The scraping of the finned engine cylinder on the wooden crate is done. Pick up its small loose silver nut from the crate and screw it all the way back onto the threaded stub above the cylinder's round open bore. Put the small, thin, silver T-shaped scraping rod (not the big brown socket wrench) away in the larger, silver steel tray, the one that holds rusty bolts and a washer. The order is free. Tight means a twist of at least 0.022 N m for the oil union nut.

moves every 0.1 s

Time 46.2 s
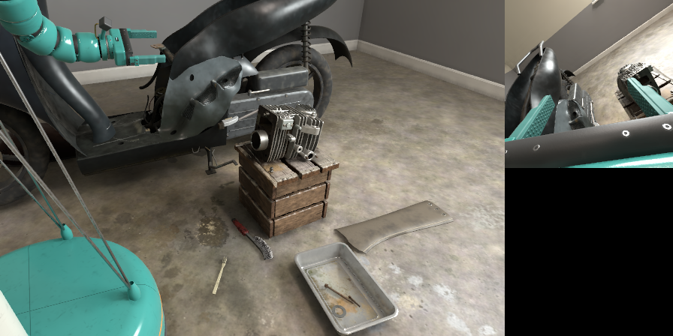C533 R433560508591507541536537414110e375515444

R500499499500500500490
R507505499500503502500
R516515498499507505472
R525524495498511509500
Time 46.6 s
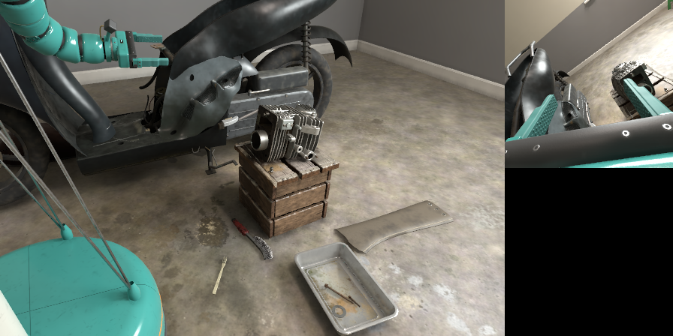C533 R436563508592510537530537412100e378517445

R530529492498513513500
R530530491498514515484
R530529487499517517500e523488530
R531527485500520520485
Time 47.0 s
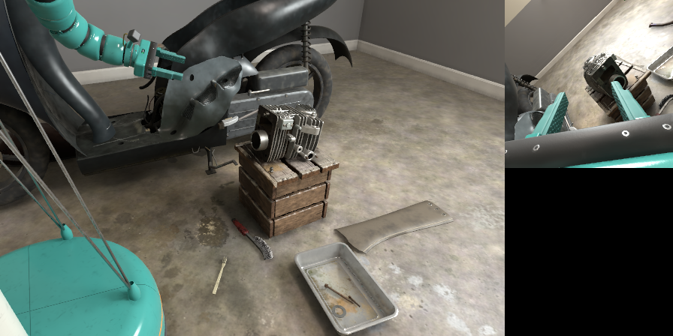C533 R450577503593534512498539408055e389517454

R529522484501521522500
R527516483503522522487
R523508486505522522500
R522502488506522522490
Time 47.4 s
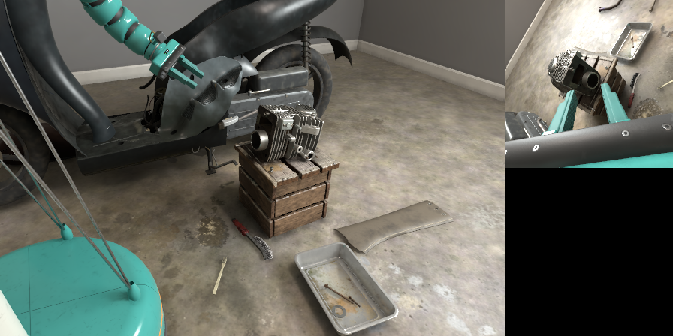C533 R462583497578561488458537417028e400502470

R523497489508521521500
R524493491508521520500
R515493494506514513500e539466519
Re521482513
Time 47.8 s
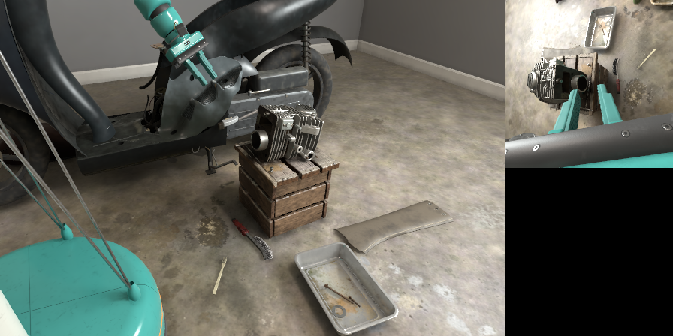C533 R469582494559578479433532433027e418484481

R500498500500501501500
Re510496509
hold
Re510495507
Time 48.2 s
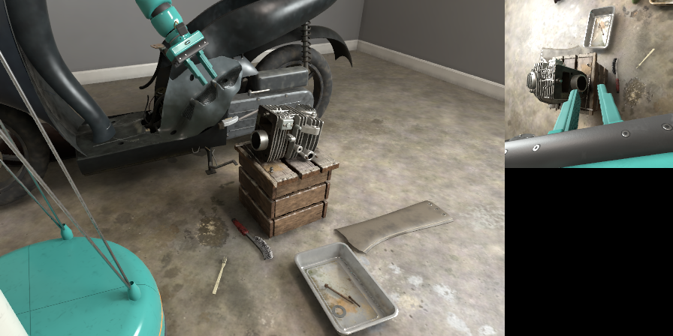C533 R469582494558578478432531433027e421482484

hold
Re510497505
hold
Re510498503
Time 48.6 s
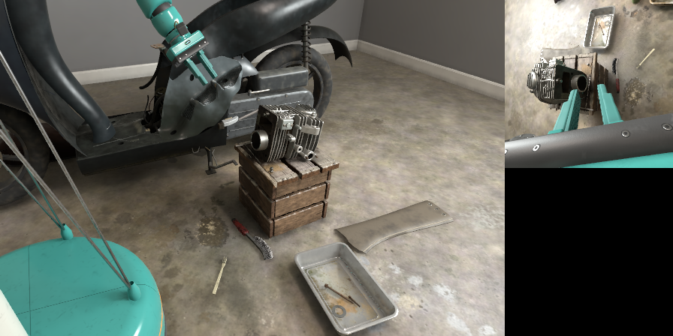C533 R470581494558578478432532433027e424480486

hold
Re510499501
hold
Re510500498
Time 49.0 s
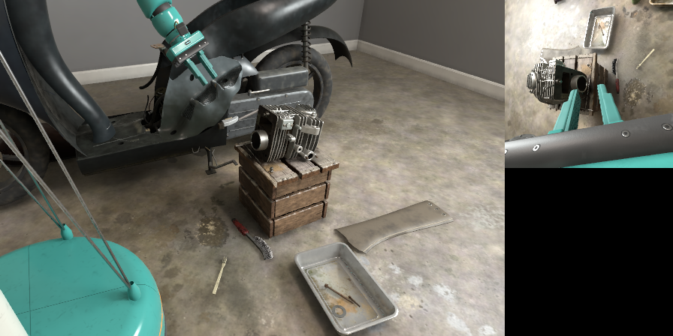C533 R469581494558578478433531433027e427479487

hold
Re510503496
Re511503493
hold
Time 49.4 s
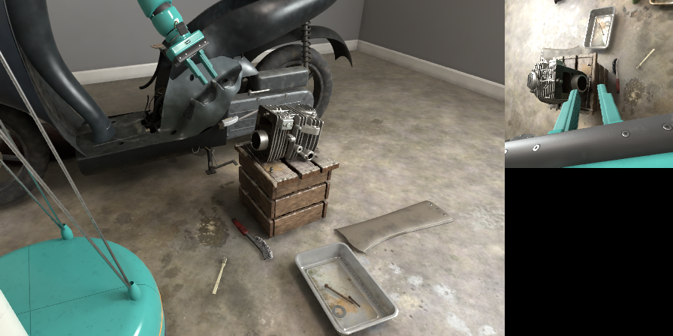C533 R470581494558578478432531433027e431480485

Re509505493
Re510506491
R500500499e511507490
Re511508488
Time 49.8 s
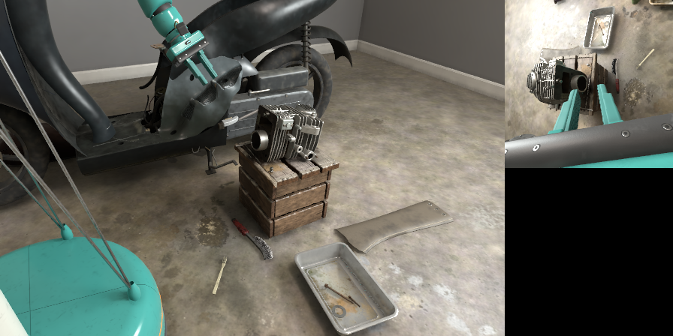C533 R470582494558578478432531433027e434482482

Re510508488
Re508507489
Re507510488
R499500499e506511487
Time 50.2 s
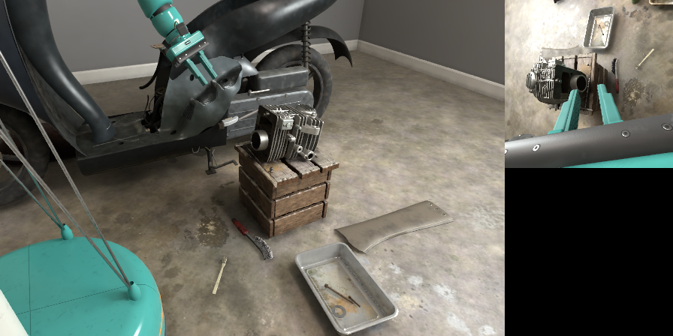C533 R470581494558578478432531433027e438485477

Re505512488
Re504513485
Re503513486
Re500513488
